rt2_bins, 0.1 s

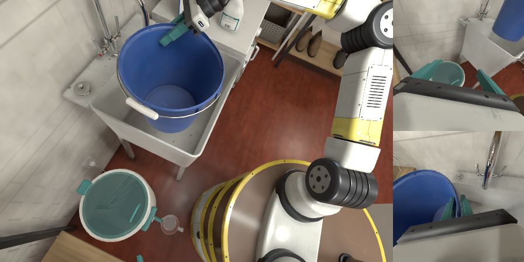R 706 -334 594, 60 40 -69, 49 -87 -8, 17. L 523 286 394, 63 -58 -51, -68 -73 0, 110. Camera 477 92 1038, 3 -40 -92, -90 -40 14

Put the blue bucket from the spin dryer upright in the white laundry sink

0 124 111 122 128 128 123 255 128 128 128 128 128 128 0
